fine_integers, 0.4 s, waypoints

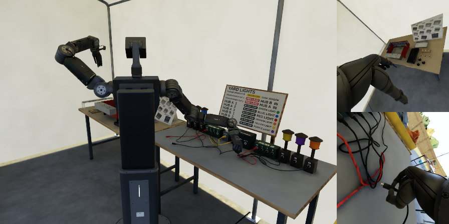R 36 -654 869, -6 20 -98, -95 -30 0, 2, tips 15 29 90, 15 49 92, 5 37 53, -8 35 47, -18 35 42. L 480 304 1427, 0 0 -100, -100 0 0, 81, tips 13 10 103, 18 -89 104, 3 -90 105, -11 -90 102, -24 -88 86. Base. Camera -1325 -78 1570, 96 -8 -28, -8 -100 0
3623,-65368,86894,-24258,17723,2587,186,1465,2855,9046,1524,4855,9163,523,3747,5267,-800,3532,4715,-1832,3541,4235,47972,30408,142725,22214,-22203,-9,8060,1266,1036,10330,1775,-8905,10425,335,-8955,10525,-1055,-9011,10210,-2365,-8789,8573,0,0,0

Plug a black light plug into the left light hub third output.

4778,-64896,89031,-24811,17659,1653,0,1479,3537,8705,1625,4186,8840,523,3749,5258,-807,3544,4708,-1808,3545,4222,47999,30410,142714,22206,-22195,-1,8060,1266,1036,10330,1775,-8905,10425,335,-8955,10525,-1056,-9011,10210,-2365,-8789,8573,-12,-4,1
